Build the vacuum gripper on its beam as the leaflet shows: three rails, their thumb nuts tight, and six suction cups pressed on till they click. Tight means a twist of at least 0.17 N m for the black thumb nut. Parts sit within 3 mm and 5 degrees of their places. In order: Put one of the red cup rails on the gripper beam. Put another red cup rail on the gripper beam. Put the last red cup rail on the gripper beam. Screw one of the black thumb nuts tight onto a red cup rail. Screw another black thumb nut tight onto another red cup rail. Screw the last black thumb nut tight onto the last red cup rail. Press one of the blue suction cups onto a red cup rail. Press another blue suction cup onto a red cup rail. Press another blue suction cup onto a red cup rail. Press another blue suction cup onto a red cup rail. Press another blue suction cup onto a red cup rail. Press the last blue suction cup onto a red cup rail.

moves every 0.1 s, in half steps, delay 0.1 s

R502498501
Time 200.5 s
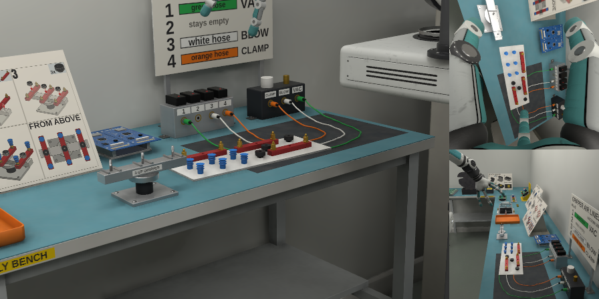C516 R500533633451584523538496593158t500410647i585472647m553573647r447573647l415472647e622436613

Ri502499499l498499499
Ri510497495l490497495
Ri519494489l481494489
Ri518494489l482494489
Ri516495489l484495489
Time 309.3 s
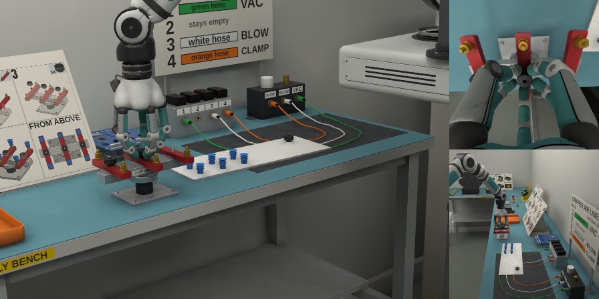C516 R456604615500600500593500464023t500481647i520494647m512517647r488516647l481494646e535476615

R504498500500568500500i500501499r500500499l505501500
R503498499500584500500t500506497i495503497m496496497r503496497l505501497
R504498500500596500500t500509496i490504494m493491494r506491494l509503494
R504498500500600500500t500511495i485506492m490487492r508487492l513504492
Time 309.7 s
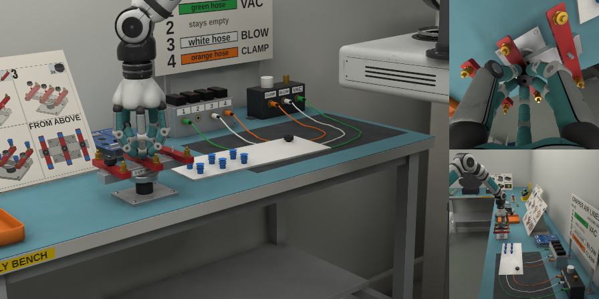C516 R456604615500600500564500423022t500481647i518493647m512516647r490515647l483495647e535476615

R504498500500602500500
R504496500500602500500t500510495i487506493m492489493
R503496499500602500500
R503498499500602500500m493489493
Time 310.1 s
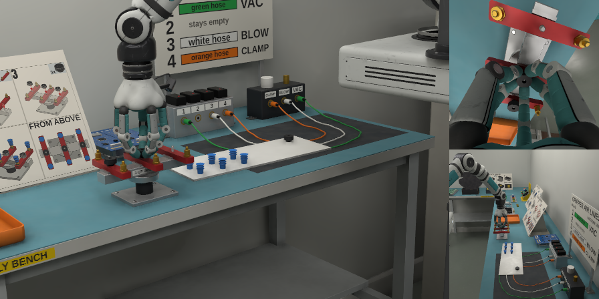C516 R456604616499600500491500400019t500482647i517493646m510514646r490514646l483495646e535476615

R503496499498602499500
R503496499498602499500
R503498499500602500500
R503498499500602500500
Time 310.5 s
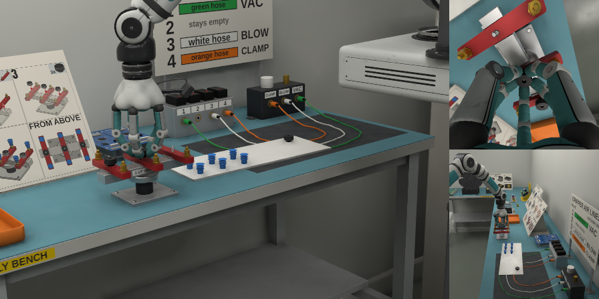C516 R456604616500600500423500436019t500482647i517493646m510514646r490514646l483495646e535476615

R503496499500602500500
R503496499500602500500
R503498499499602502500
R503496499499602502500
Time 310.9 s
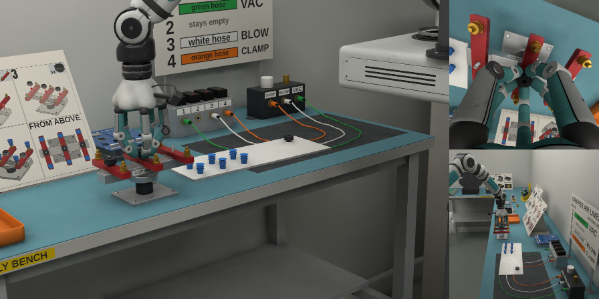C516 R456604616500600500400500509019t500482647i517493646m510514646r490514646l483495646e535476615

R503496499500602500500
R503498499500602500500
R503496499499602502500
R503496499499602502500
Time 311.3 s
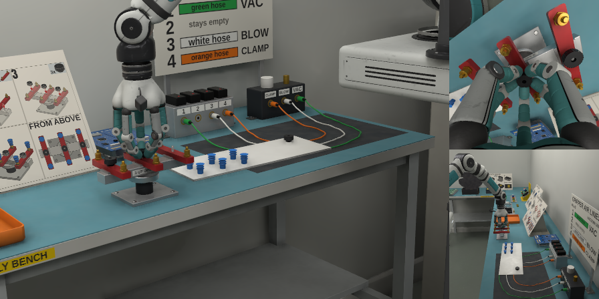C516 R456604616500600500436500577019t500483647i517493646m510514646r490514646l483495646e535476615

R503498499500602500500
R503498499500602500500
R503496499499602502500
R503496499499602502500
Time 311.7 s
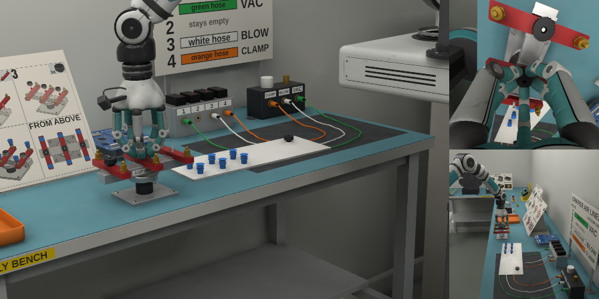C516 R456604616500600500509500600019t500483647i517493646m510515646r490514646l483495646e535476615

R503498499500602500500i488507493m493488493
R502498501500600500500
R502496501500598500500
R503496499500582500500
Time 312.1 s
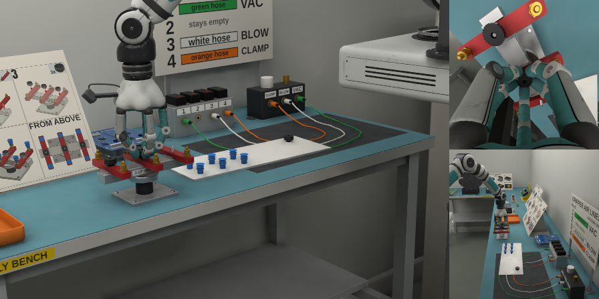C516 R456604615500600500570500572019t500483647i517493646m511515646r490514646l483495646e535476615

R503498499500560500500
R502496501500532500500t499510495m493487493l511504494
hold
hold
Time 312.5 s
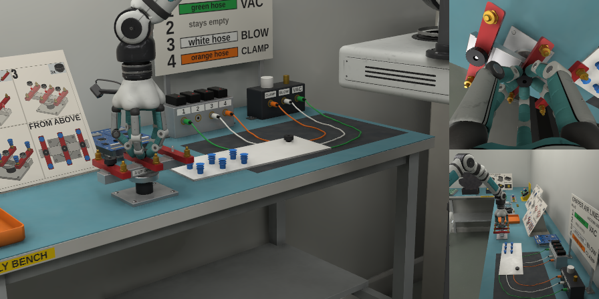C516 R456604615500600500597500523019t500483647i517493646m511515646r490514646l483495646e535476615

R503498499499496502500t500508496i490505495m495490495r505491495l509503496
R503498499499492502500t500503498i497502498m498497498r502497498l503501498
R504496501500484500500t500499500i500499500m500500499r500501500l499500500
R502498501502472501500i501500500m501500500
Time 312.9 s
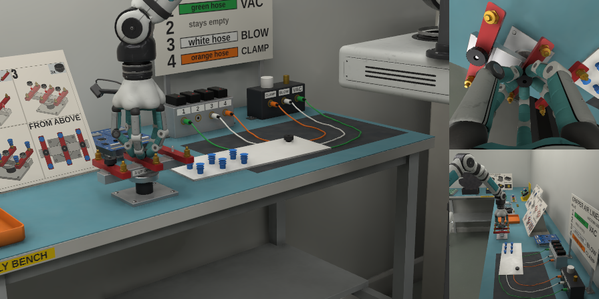C516 R456604615500600500597500526020t500483647i517494647m511515647r490515646l483495646e535476615

R503498499502456501500t500499500i501500500m501500500r500501500
R504498500500438500500i501500500m501500500l500500499
R504498501500418500500t500497500i503499500m502501500r499502500l497499500
R504498501500404500500t500496500i503498499m503503499r498503499l496499500
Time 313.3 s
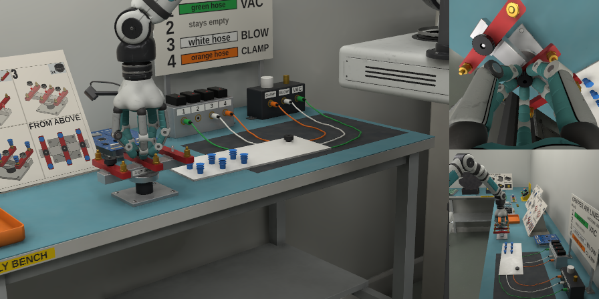C516 R456604615500600500583500556024t500481647i519493647m512517647r489516647l482495646e535476615

R503496499500398500500t500497500m502502500
R503496499500396500500i501500500l498499500
R503498499500396500500
R504498501500396500500r499500501
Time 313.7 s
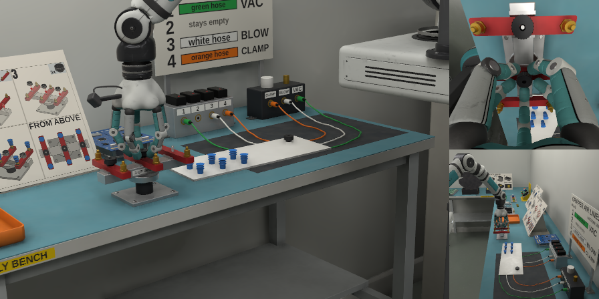C516 R456604615500600500521500598030t500477647i522492646m514519647r487519646l478494646e535476615

R504498501500396500500i500501500
R503498499500398500500t500499500
R503498499500398500500
R503498499500396500500
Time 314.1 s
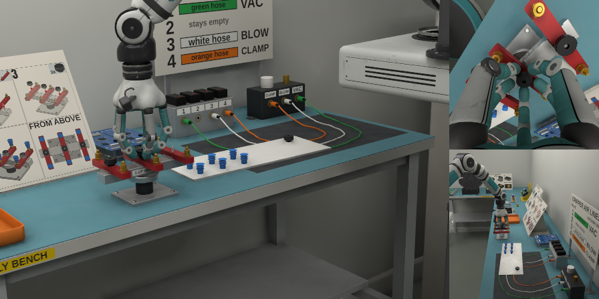C516 R456604615500600500444500583031t500477647i522493647m514519647r486519647l478493646e535476615

R504498501500396500500
R504496501500396500500
R502496501500396500500
R503498499500398500500
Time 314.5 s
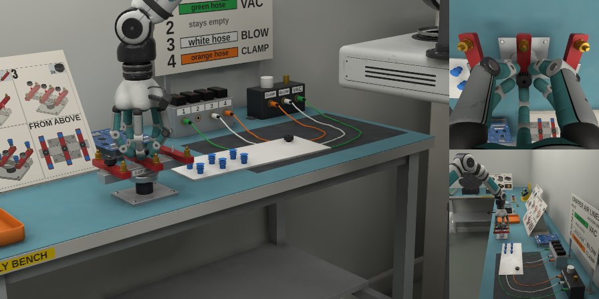C516 R456604616500600500402500518031t500476647i522493647m514519647r486519647l478493646e535476615

R504498500500398500500
R504498500500396500500
R502498501500396500500
R502498501502396501500
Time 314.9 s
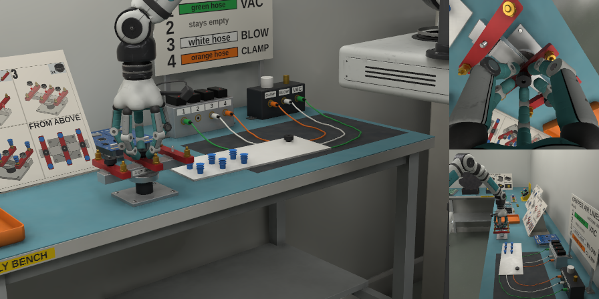C516 R456604615500600500413500451031t500476647i522493647m514519647r486519647l478493646e535476615

R503496499502396501500
R503496499500396500500
R504498500500398500500
R504498501500398500500
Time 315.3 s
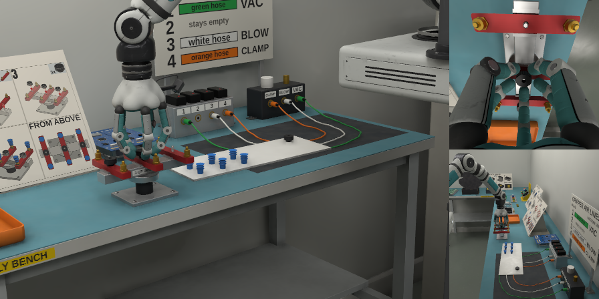C516 R456604615500600500485500401031t500476647i522493647m514519647r486519647l478493646e535476615

R502498501500396500500
R503498499500396500500
R504498500499396502500
R504496500499400502500
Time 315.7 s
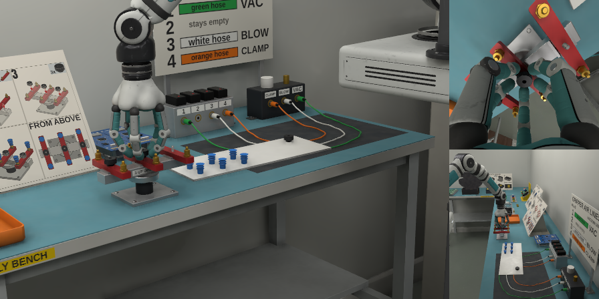C516 R456604615500600500560500420031t500476647i522493647m514519647r486519647l478493646e535476615

R502496501500418500500
R502498501500440500500
R504498500500468500500
R504498500
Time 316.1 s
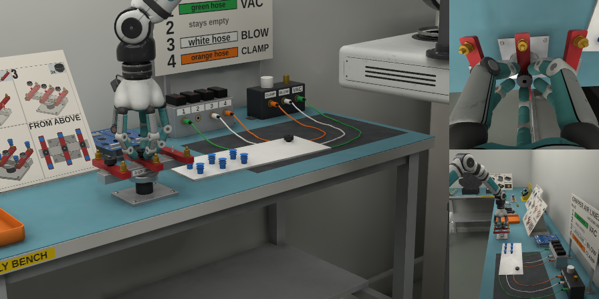C516 R456604615500600500596500471031t500476647i522493647m514519647r486519647l478493646e535476615

hold
hold
R502496501500506500500t500502500i498500500m498498500r501498500l501500500
R502496501500514500500t500505500i495501500m496496500r503496500l504501500
